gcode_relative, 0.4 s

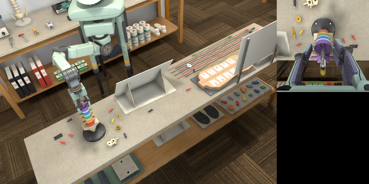R 792 -67 1023, 0 1 -100, 50 -86 -1, 52. Base. Camera 1717 347 2039, -70 -7 -71, 2 99 -11

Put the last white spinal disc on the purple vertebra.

G91 G1 X-42.9 Y-23.2 Z21.2 A-0.1 B-0.1 C0.3 S52.3
